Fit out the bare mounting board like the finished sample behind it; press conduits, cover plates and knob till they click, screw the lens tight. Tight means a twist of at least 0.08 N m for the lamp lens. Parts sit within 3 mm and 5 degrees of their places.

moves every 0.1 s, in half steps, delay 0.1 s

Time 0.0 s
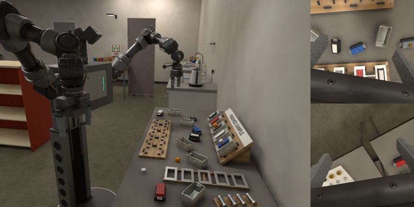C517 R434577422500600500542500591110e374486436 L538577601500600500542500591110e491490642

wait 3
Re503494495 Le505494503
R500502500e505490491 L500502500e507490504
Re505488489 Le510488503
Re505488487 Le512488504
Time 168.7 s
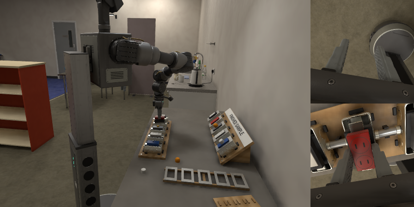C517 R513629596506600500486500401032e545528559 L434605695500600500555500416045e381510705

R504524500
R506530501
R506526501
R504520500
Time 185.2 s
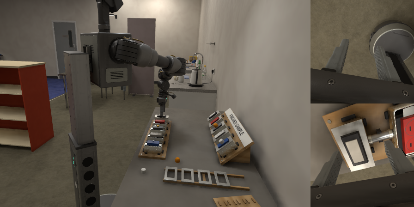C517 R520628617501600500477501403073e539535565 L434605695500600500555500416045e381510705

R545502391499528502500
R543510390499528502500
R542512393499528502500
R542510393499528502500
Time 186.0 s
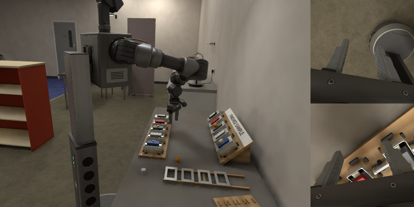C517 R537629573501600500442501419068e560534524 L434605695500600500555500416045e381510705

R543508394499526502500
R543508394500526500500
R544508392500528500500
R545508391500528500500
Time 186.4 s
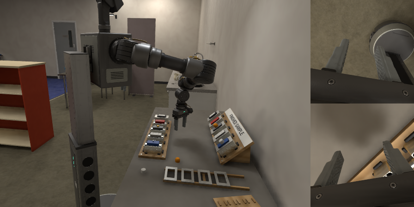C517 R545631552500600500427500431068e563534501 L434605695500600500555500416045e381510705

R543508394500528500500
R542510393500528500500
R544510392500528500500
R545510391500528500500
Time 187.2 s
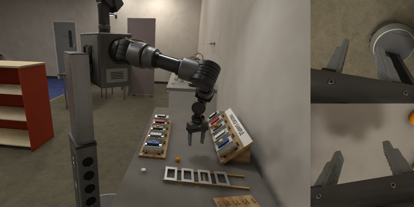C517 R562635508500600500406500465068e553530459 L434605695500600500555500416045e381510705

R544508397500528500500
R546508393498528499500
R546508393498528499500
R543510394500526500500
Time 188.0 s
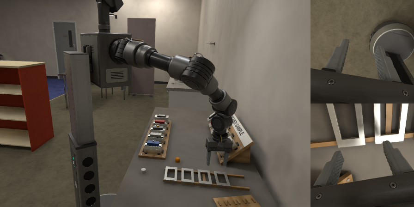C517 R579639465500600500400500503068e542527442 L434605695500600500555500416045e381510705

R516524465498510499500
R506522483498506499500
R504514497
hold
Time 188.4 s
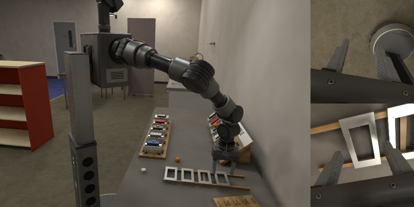C517 R583644456500600500401500512068e542530443 L434605695500600500555500416045e381510705

hold
hold
R497510501
R497522501
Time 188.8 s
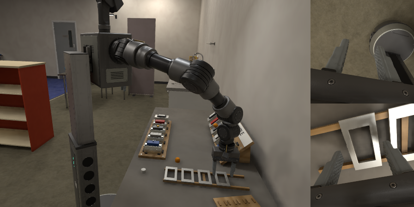C517 R583645456500600500401500512068e542530443 L434605695500600500555500416045e381510705

R497528501
R498524499
R499518502
R499510502
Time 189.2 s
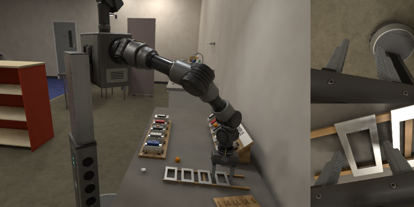C517 R583650456500600500401500512068e543533445 L434605695500600500555500416045e381510705

hold
hold
R500500500501500498478
hold
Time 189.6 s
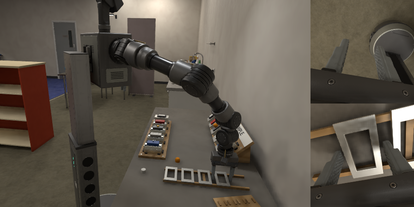C517 R583651457500600500401500512068e543534446 L434605695500600500555500416045e381510705

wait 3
R500500500
hold
hold
R497478505500498500500e501480494
R491456518500492500500
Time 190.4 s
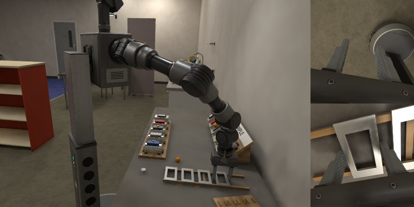C517 R583651457501600500401501512057e543534445 L434605695500600500555500416045e381510705

R473450547498482499500
R455460578497474501500
R450470598497470501500
R448476601496468500500
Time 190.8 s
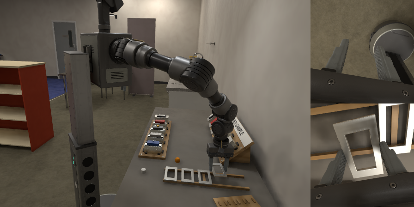C517 R578642465501600499400501501057e542528442 L434605695500600500555500416045e381510705

R447482603496468500500
R446484605496468500500e529504540
R446484605497468501500e535508554
R447484603497468501500e538510562
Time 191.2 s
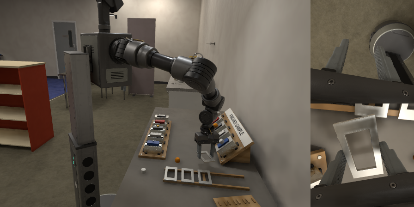C517 R568638486502600496402501479057e546528447 L434605695500600500555500416045e381510705

R449484604496468500500e539514572
R449484604496468500500e540516584
R450484602496468500500e539516594
R446484600495468502500e538514605
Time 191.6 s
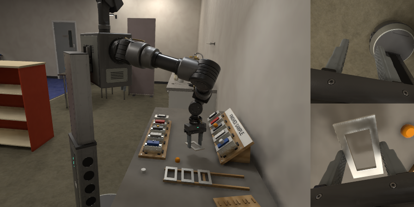C517 R558635508504600494410501457057e554531461 L434605695500600500555500416045e381510705

R445484602495468502500e533516614
R445484602495468502500e528512625
R447486603495468502500e525494639
R447486603495468502500e518482649
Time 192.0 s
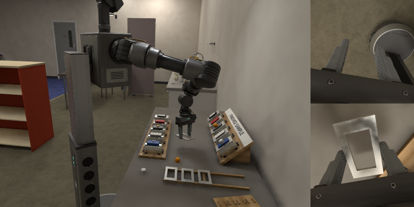C517 R547632528504600492421498438057e561534484 L434605695500600500555500416045e381510705

R447484603495468502500e506474654
R446482600495468502500e494476648
R447482603495468502500e483472646
R447482603495468502500e471470643
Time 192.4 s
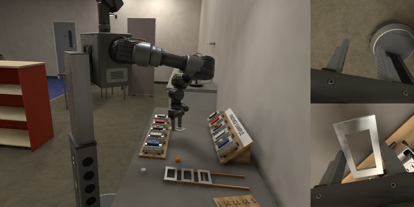C517 R537629549506599489437495422057e563529514 L434605695500600500555500416045e381510705

R447482603496468503500e461474633
R447482603496468503500
R448482601496470503500
R449486600495470502500e436472616
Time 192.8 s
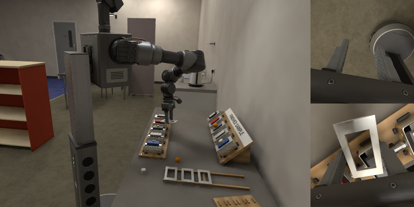C517 R526625571507599487457491410057e556525542 L434605695500600500555500416045e381510705

R450494598495470502500e431472608
R451502594495470502500e430488592
R460520574496474503500e441514566
R474534550499480502500
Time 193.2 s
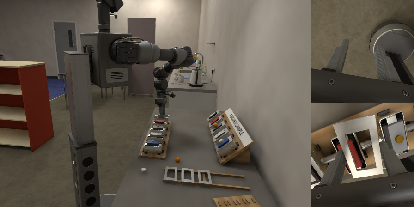C517 R516624591508598485477487404057e543521563 L434605695500600500555500416045e381510705

R489536526499488502500
R498528508e488532505
R500516500
hold
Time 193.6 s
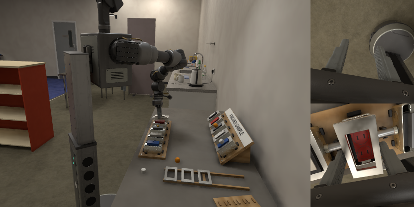C517 R513630598508598484486485402057e536527570 L434605695500600500555500416045e381510705

hold
hold
hold
R501512498501500498500
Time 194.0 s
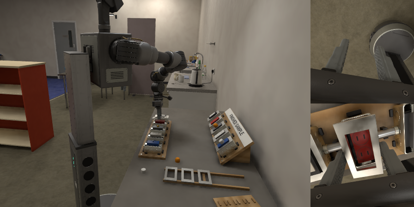C517 R513631598508598484486485402057e537528569 L434605695500600500555500416045e381510705

R500520496
R499520497
R501510498
R505504496
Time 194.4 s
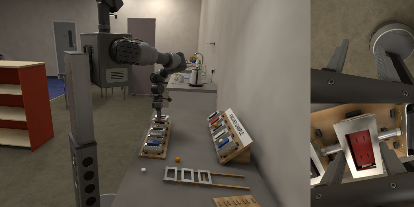C517 R513634597509598484486486402057e536530569 L434605695500600500555500416045e381510705

R507502490
R506504492509500505500
R503508495518500509500
R501512498523500512500
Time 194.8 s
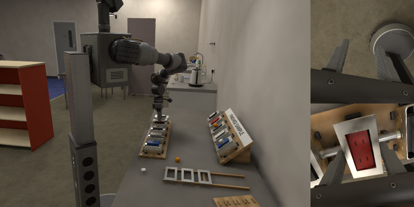C517 R514635596508599486486488402057e538531567 L434605695500600500555500416045e381510705

R498516499521500511500
R497518501514500507500
R496516503
hold
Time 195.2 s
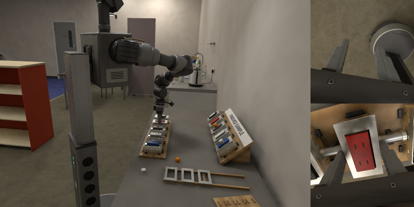C517 R514638596501600500487500401057e545533558 L434605695500600500555500416045e381510705

R499506502
hold
hold
R500504500500500500514
R500502500500500500513
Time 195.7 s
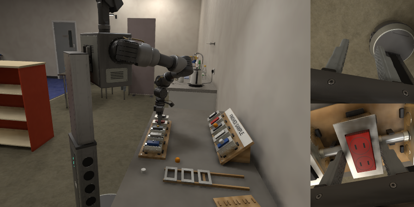C517 R513638596501600500487501401057e545534558 L434605695500600500555500416045e381510705

hold
hold
hold
hold
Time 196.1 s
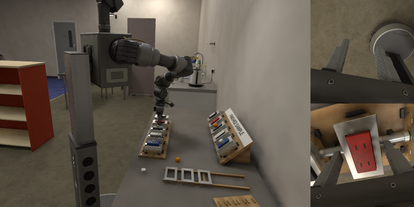C517 R514639596501600500487501401070e545534558 L434605695500600500555500416045e381510705

hold
hold
R500470500
R500440500
R500424500499500502500
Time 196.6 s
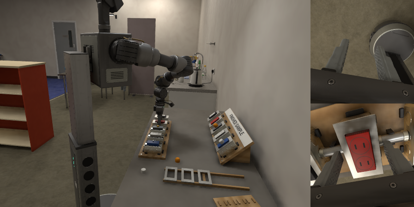C517 R513637596501600500487501401070e545533558 L434605695500600500555500416045e381510705

R498432499
R500458500e506462501
hold
R500498500
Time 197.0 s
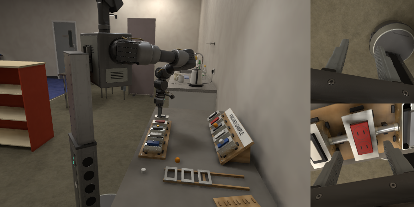C517 R513624596500600500487500401070e548523557 L434605695500600500555500416045e381510705

hold
hold
B500500497
B500500487
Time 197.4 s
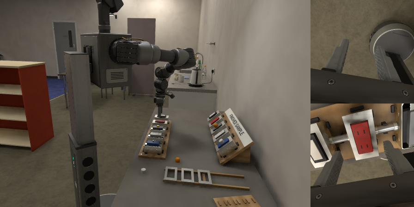C517 R513624597500600500487500401070e547523557 L434605695500600500555500416045e381510705

B500500472
R504502497 L505500498 B500500457
R505502496 B500500444
R505500496500502500500 B500500434
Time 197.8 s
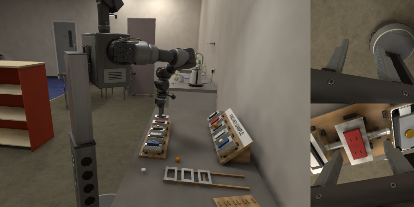C517 R516624590500600500480500402070e548523548 L444605694500600500549500413045e392510708

R502500496 B500500429
L501498498 B500500427
B500500425
B500500428
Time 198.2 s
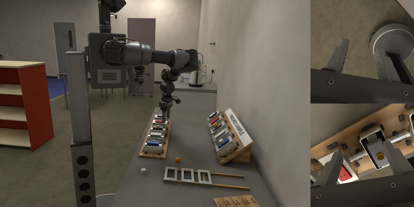C517 R523624569500600500460500408070e545523523 L474605685500600500530500405045e425510710

B500500436
B500500446
L497500501 B500500458
B500500470
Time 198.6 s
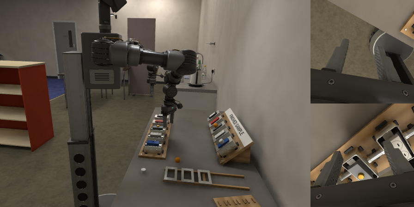C517 R525624549500600500443500418070e538523500 L499605673500600500511500401045e456510707

R498498504 L495500504 B500500487
L495500504
L496500503
R499500502
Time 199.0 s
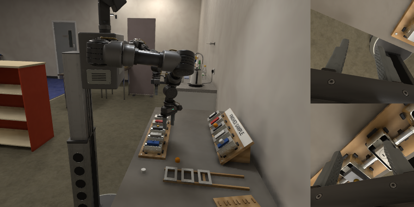C517 R525624544500600500439500421070e535523493 L506605669500600500506500400045e464510705

hold
hold
R500502473500508500500
R501506446500518500503
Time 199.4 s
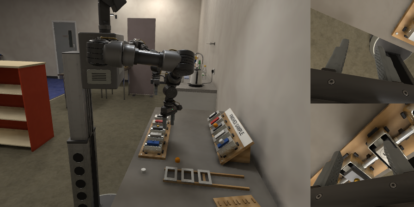C517 R525624544500600500439500421070e535523494 L505605669500600500506500400045e464510705

R499510414500530500500
R501512393500538500495
R501512379500540500500e492506384
R501514379500540500500e486500383
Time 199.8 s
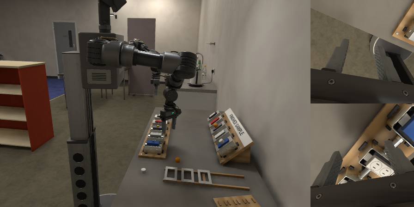C517 R525625529500600500425500434073e535525479 L505605669500600500506500400045e464511705

R501514381500540500500
R502514382500542500500
R501514384500540500500
R501514379500540500500
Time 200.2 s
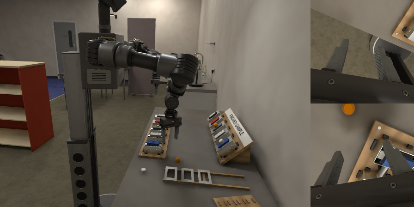C517 R525628505500600500410500457068e531525455 L505605669500600500506500400045e464510705

R503516380500540500500e447498389
R504518383500540500500e443498401
R503526389500540500500e440504411
R500536399500538500500e444510426
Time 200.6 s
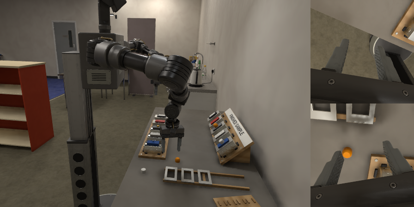C517 R525632481500600500401500484068e520526432 L505605669500600500506500400045e464511705

R499546423500532500500e456522450
R500548448500526500500
R501542476500518500500
R502530492
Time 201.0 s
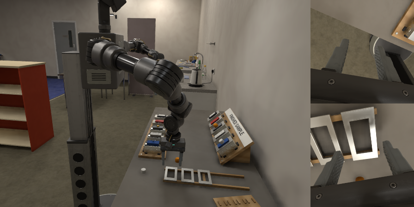C517 R525640465500600500400500508068e510530421 L505605669500600500506500400045e464510705

R501516503498502499500
hold
hold
hold
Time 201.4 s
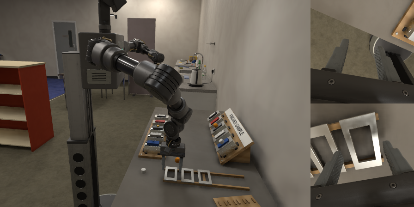C517 R525644464500600499401500512068e510532422 L505605669500600500506500400045e464510705

hold
R500512500
R499524502
R499528502
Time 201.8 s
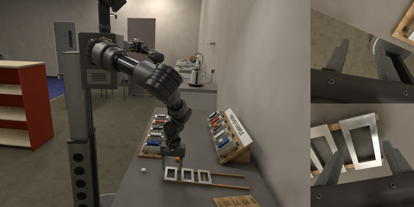C517 R525645464500600499401500512068e510533422 L505605669500600500506500400045e464510705

R500526500
R500518500
R500510500
hold
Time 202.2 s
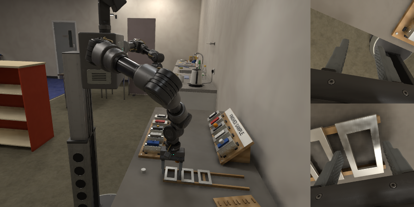C517 R525650464500600499401500512068e510537423 L505605669500600500506500400045e464510705

hold
R500500500500502500478
hold
hold
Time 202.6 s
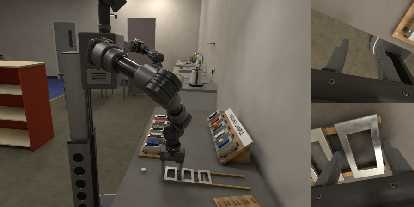C517 R525651464500600499401500513068e510537423 L505605669500600500506500400045e464510705

hold
hold
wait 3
R500476500
R500450504501496498500
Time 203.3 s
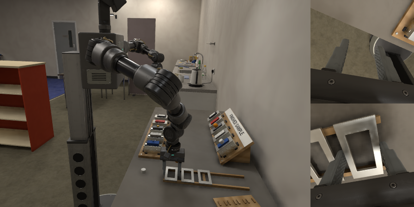C517 R525651464500600499401500513057e510537423 L505605669500600500506500400045e464510705

R498428517501484498500e508450493
R492420537498472499500
R489430562496464500500
R487448581494462499500
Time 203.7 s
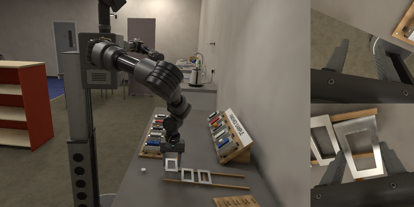C517 R525638467501600500400501503057e512529422 L505605669500600500506500400045e464511705

R485466594494462499500
R484476600495462502500e563492600
R484482602495460502500e561494613
R484482602496460500500e553494620
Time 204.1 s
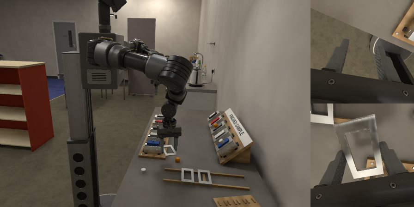C517 R522630485502600496403501476057e523526437 L505605669500600500506500400045e464511705

R482484601496462500500
R482484601496462500500
R483486599493462501500
R482484601493462501500
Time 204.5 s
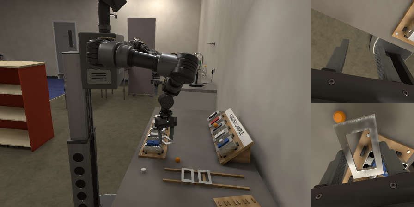C517 R519627506504600493413500450057e533525461 L505605669500600500506500400045e464511705

R481484603495460502500
R482484601496462500500
R483486599496462500500e495486619
R483486599495462502500
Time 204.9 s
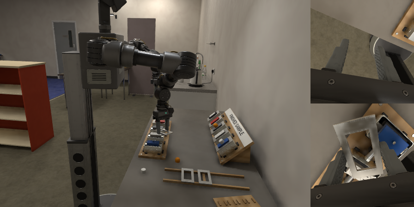C517 R516624526505599490430496429057e536524486 L505605669500600500506500400045e464511705

R484484597494462504500
R483484599495462502500
R482488601495460502500
R481496598495462502500
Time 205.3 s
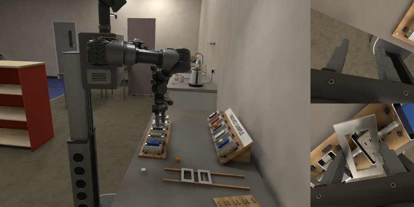C517 R513621547506599488452492413057e532521510 L505605669500600500506500400045e464511705

R484510593494464504500
R486526585494466504500
R490542558495470502500e464548553
R495548531497478501500e476568521
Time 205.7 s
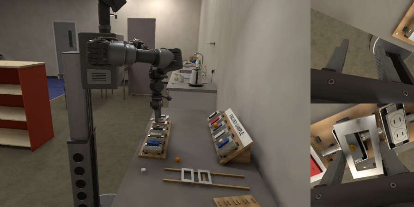C517 R509622566507598484476487404057e524523529 L505605669500600500506500400045e464511705

R498542508500488500500e488564496
R501530498
R500516496
hold
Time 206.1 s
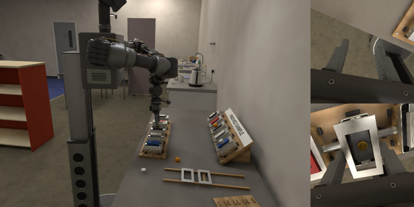C517 R509631570509598484487485402057e521534532 L505605669500600500506500400045e464510705

hold
hold
hold
R503510499
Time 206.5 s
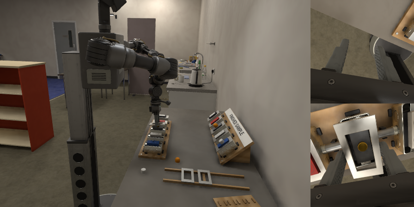C517 R509631570509598484486485402057e521535531 L505605669500600500506500400045e464510705

R502520501
R502518501e496518500
R503510499e499512497
R505504494e504504493
